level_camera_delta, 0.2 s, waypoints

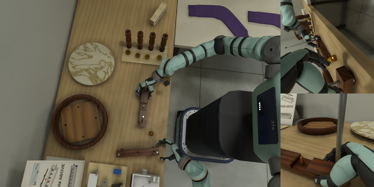R 39 1036 250, -7 71 -70, -99 0 10, 30, tips 13 17 104, 18 59 105, 3 60 105. L 118 1008 -21, -79 61 -5, 7 0 -100, 54, tips 13 -6 105, 18 -73 105, 3 -73 105. Base. Camera 1841, 2 97 25, 100 -2 0

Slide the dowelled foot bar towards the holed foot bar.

R500501501500500500523t500488500i500513500m501513500 L500500500500500500501t500501499i500500500m500500500 B500500500
